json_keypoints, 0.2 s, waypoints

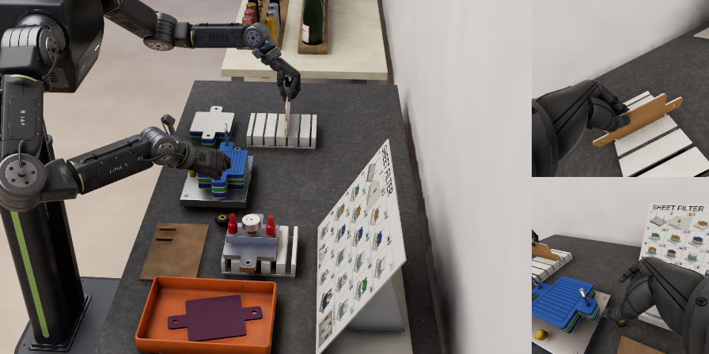R 444 -166 974, 0 64 -77, 100 0 0, 35, tips 13 7 104, 13 72 105, 5 37 63, -8 34 55, -18 33 50. L 595 296 923, 0 -34 -94, -100 -1 0, 0, tips 13 -31 105, 21 -42 106, 5 -43 105, -9 -34 51, -17 -33 46. Base. Camera 698 -1558 1882, -8 83 -56, 100 8 -1
{"right": {"points": [444.0, -242.8, 1065.7, 416.4, -165.6, 973.9, 471.4, -165.6, 973.8], "thumb": [12.6, 6.7, 104.4], "index": [12.8, 71.9, 105.0], "middle": [5.2, 36.7, 62.5], "ring": [-8.5, 34.2, 55.1], "little": [-17.8, 33.0, 49.8]}, "left": {"points": [595.2, 337.3, 1035.3, 585.2, 296.1, 922.6, 605.2, 296.3, 922.5], "thumb": [12.7, -31.1, 104.8], "index": [20.6, -42.3, 105.5], "middle": [4.5, -43.4, 105.0], "ring": [-8.5, -33.9, 50.7], "little": [-17.2, -32.6, 46.3]}, "base": [0.0, 0.0, 0.000]}

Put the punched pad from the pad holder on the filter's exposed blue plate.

{"right": {"points": [442.1, -242.4, 1066.5, 415.3, -165.5, 974.1, 470.2, -166.1, 974.1], "thumb": [12.5, 6.0, 104.4], "index": [12.7, 72.6, 104.9], "middle": [5.2, 36.7, 62.6], "ring": [-8.5, 34.1, 55.3], "little": [-17.8, 33.1, 49.2]}, "left": {"points": [595.2, 338.7, 1054.7, 585.2, 296.1, 942.6, 605.2, 296.3, 942.5], "thumb": [14.7, -49.0, 97.7], "index": [18.4, -35.7, 102.6], "middle": [4.4, -38.0, 102.3], "ring": [-8.4, -34.0, 49.1], "little": [-16.8, -32.7, 45.5]}, "base": [0.2, -0.2, 0.000]}
